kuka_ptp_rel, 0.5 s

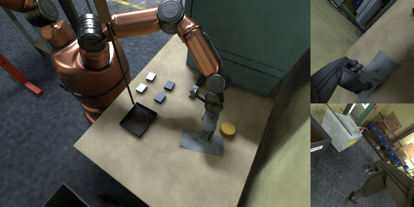R joints -26 41 1 79 -50 44 52, 594 20 298, 0 0 -100, 100 0 0, 81, tips 13 -10 103, 18 89 104, 3 90 105, -11 90 102. L joints -46 -64 -103 76 -37 42 -61, 67 723 57, 1 0 -100, -94 -34 -1, 33, tips 12 -17 104, 18 -62 105, 3 -62 105, -10 -62 103. Torso joints 18. Camera 381 750 717, -42 -35 -84, -55 83 -7

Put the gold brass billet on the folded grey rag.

L: PTP_REL {A1 0.29, A2 1.56, A3 -3.01, A4 -6.82, A5 1.88, A6 -6.07, A7 11.20}
L: GRIP(74.1)
L: SET_thumb({thumb_x -0.2, thumb_y 14.5, thumb_z 0.4})
L: SET_index({index_x 0.1, index_y -14.7, index_z 0.4})
L: SET_middle({middle_x -0.1, middle_y -14.8, middle_z 0.3})
L: SET_ring({ring_x -0.1, ring_y -14.6, ring_z -0.8})
